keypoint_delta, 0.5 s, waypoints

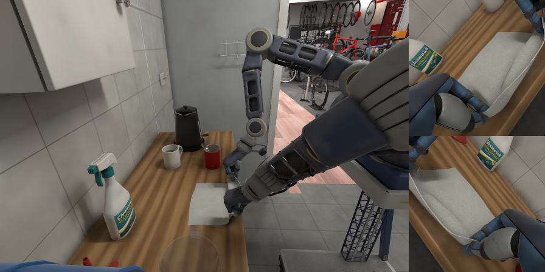R 90 484 643, 5 99 -15, -99 3 -13, 0, tips 12 35 105, 14 42 105, 5 38 53, -8 36 47. L 78 485 479, 9 99 14, 96 -4 -29, 0, tips 7 -31 103, 16 -34 102, 5 -38 53, -8 -36 47. Camera 531, -2 42 91, 100 5 0

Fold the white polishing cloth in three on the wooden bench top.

R561488495427500506429488505t502514496i502487495m500500501r500499501 L557484494426501508428488507t506491498i501507497m500500500r500500500
